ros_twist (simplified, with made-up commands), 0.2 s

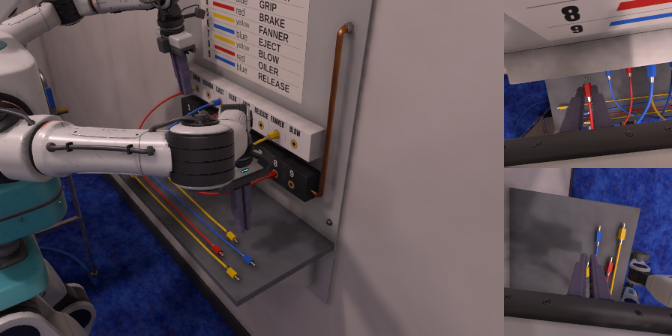R 448 -297 68, 0 -10 -99, -100 0 0, 6. L 550 121 243, 14 0 -99, 0 -100 1, 14. Camera 7 -901 687, 52 67 -53, 80 -61 1

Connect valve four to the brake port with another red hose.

right_twist: {linear: {x: 0.000, y: 0.000, z: 0.000}, angular: {x: 0.00, y: 0.00, z: 0.00}}
right_gripper: {position: 0.008}
left_twist: {linear: {x: 0.018, y: -0.002, z: 0.002}, angular: {x: 0.00, y: 0.00, z: 0.00}}
left_gripper: {position: 0.000}
